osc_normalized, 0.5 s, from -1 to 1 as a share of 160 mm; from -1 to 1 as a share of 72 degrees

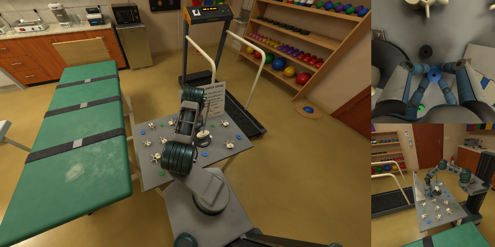R 567 -175 28, 0 0 -100, 77 -63 0, 36, tips 0 -24 157, 28 0 158, 0 31 157, -26 0 157. Base. Head -22 52. Camera 11 135 860, 58 -23 -78, -37 -93 0

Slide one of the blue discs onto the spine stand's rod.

[-0.028, 0.261, 0.526, 0.000, -0.002, -0.013, 0.75, 0.000, 0.020, -0.003, -0.025, 0.000, -0.018, 0.006, -0.026, -0.017, 0.029, 0.000, -0.013, 0.000, 0.000, 0.000, 0.000, 0.000]
